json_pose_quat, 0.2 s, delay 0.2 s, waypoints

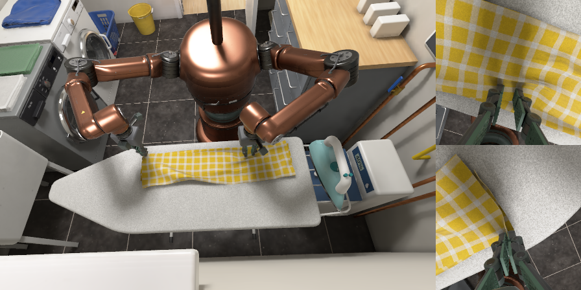R 563 -354 916, 0 0 -100, -21 -98 0, 2. L 586 108 904, -1 0 -100, 11 -99 0, 20. Camera 964 22 1730, -45 -5 -89, 3 100 -7
{"right": {"position": [0.563, -0.354, 0.916], "rotation": [0.002, 0.994, -0.105, -0.001], "gripper": 0.002}, "left": {"position": [0.586, 0.108, 0.904], "rotation": [0.001, 0.999, 0.053, -0.004], "gripper": 0.020}}

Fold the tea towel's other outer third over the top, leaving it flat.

{"right": {"position": [0.567, -0.346, 0.914], "rotation": [0.002, 0.994, -0.106, -0.001], "gripper": 0.012}}
